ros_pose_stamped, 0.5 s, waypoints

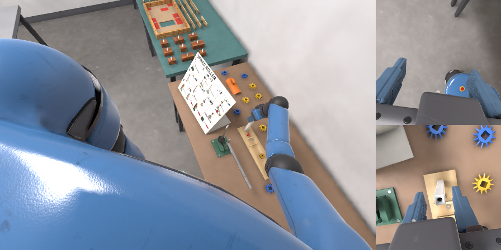R 662 -52 940, 16 20 -97, 77 -63 0, 41. L 182 517 1055, 40 15 -91, 34 -94 0, 94. Base. Camera 85 33 1747, 39 23 -89, 51 -86 0
right_pose: {position: {x: 0.6615, y: -0.0520, z: 0.9401}, orientation: {x: -0.896, y: -0.424, z: -0.117, w: 0.055}}
right_gripper: {position: 0.0409}
left_pose: {position: {x: 0.1823, y: 0.5175, z: 1.0551}, orientation: {x: -0.961, y: -0.171, z: -0.213, w: 0.038}}
left_gripper: {position: 0.0940}
base: {forward: 0.0000, left: 0.0000, turn_left: 0.000}

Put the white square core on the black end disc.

right_pose: {position: {x: 0.6630, y: -0.0508, z: 0.9375}, orientation: {x: -0.894, y: -0.429, z: -0.117, w: 0.058}}
right_gripper: {position: 0.0318}
left_pose: {position: {x: 0.1822, y: 0.5174, z: 1.0552}, orientation: {x: -0.961, y: -0.171, z: -0.213, w: 0.038}}
base: {forward: 0.0000, left: -0.0001, turn_left: 0.000}
